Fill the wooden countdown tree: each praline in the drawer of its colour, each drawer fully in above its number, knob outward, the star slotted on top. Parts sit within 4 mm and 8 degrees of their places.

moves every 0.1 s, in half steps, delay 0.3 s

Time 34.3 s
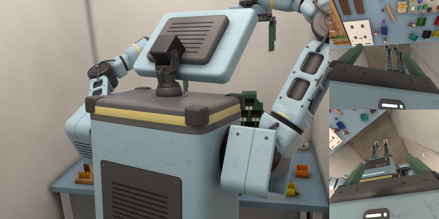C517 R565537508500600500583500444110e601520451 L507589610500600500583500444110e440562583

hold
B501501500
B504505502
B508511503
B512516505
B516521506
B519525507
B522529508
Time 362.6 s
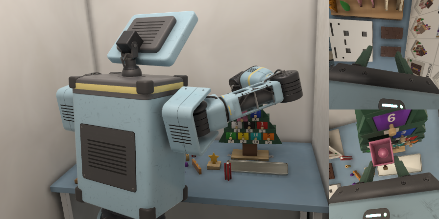C517 R584631636512588545597500475049e601573538 L468644654472595513544501590062e410584668

R502502504
R502502507501500501500
R500502508
R500502506
R500500503501500499500
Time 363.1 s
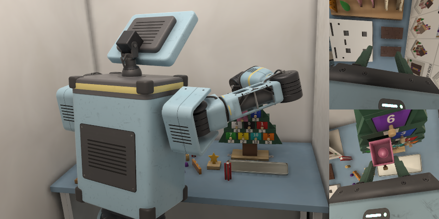C517 R584632636512588546597500475049e601574538 L468644654472595513544501590062e410584668

hold
hold
R500500500
R499502501
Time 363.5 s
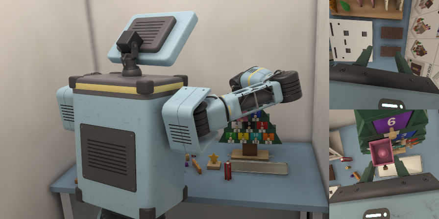C517 R584632637512588546597500475049e601574539 L468644654472595513544501590062e410584668

R497502503
R499500507
R500498511
R502500513
R503500511
R505500510
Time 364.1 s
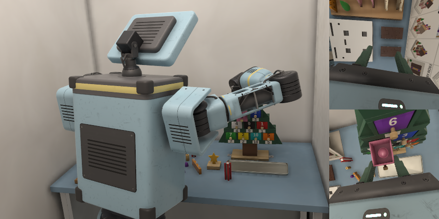C517 R584632638512588546597500475049e601574540 L468644654472595513544501590062e410584668

R505500510
R502500510
R502500510
R503500511
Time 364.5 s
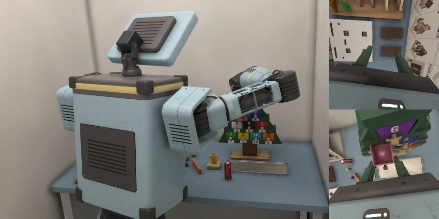C517 R585632641512588546597500475049e600574542 L468644654472595513544501590062e410584668

R503500511
R503500511
R505500510
R505500510
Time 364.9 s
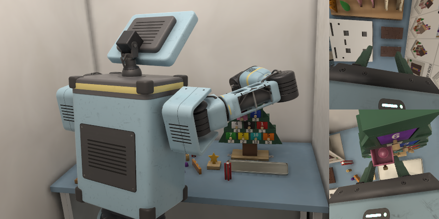C517 R585632643512588546597500475049e599574544 L468644654472595513544501590062e410584668

R505500510
R503500511
R503502511
hold
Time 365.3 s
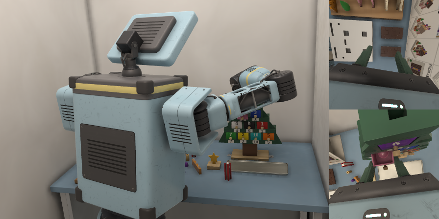C517 R586632645512588546597500475049e599575546 L468644654472595513544501590062e410584668

hold
hold
R500502500497500500514
R500502500497500500507
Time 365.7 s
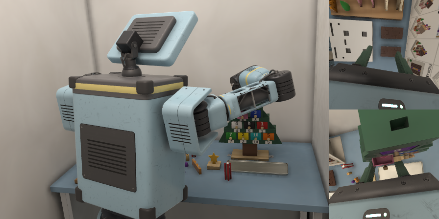C517 R586632647512588547597500475049e598575547 L468644654472595513544501590062e410584668

hold
R500498500
hold
hold
R500500497503500500500
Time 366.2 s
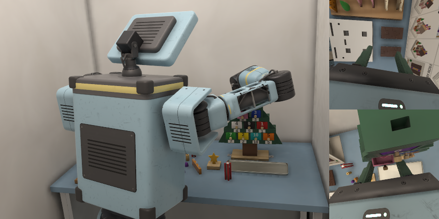C517 R586633647512588545597499475056e598575547 L468644654472595513544501590062e410584668

R497502492506502500500
R497504486507502498500e507494481
R495502485508502497500
R495500485508502497500
